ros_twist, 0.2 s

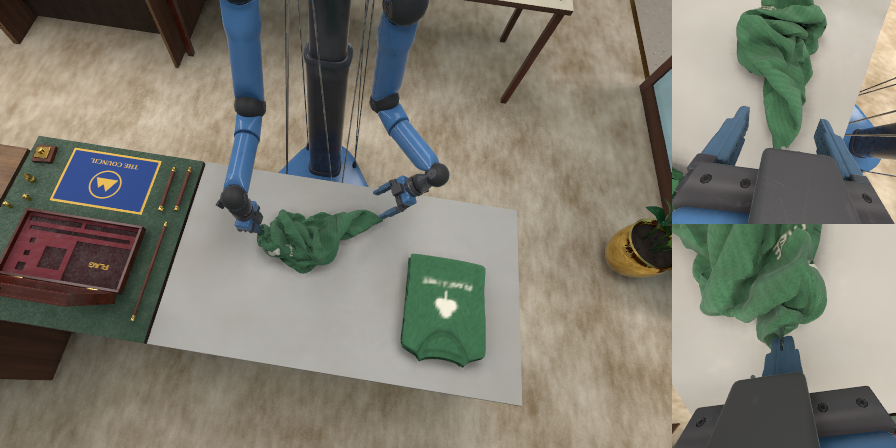R 525 -156 123, 2 15 -99, 100 -6 1, 2. L 391 259 178, 21 -67 -71, -95 -30 0, 80. Base. Camera 997 134 1396, -39 -1 -92, -13 99 4

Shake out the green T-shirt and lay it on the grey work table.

right_twist: {linear: {x: -0.004, y: 0.010, z: 0.166}, angular: {x: 0.43, y: -0.09, z: -0.28}}
right_gripper: {position: 0.000}
left_twist: {linear: {x: -0.004, y: -0.003, z: 0.065}, angular: {x: -0.14, y: -0.06, z: 0.23}}
left_gripper: {position: 0.080}
cmd_vel: {linear: {x: 0.000, y: 0.000}, angular: {z: 0.00}}
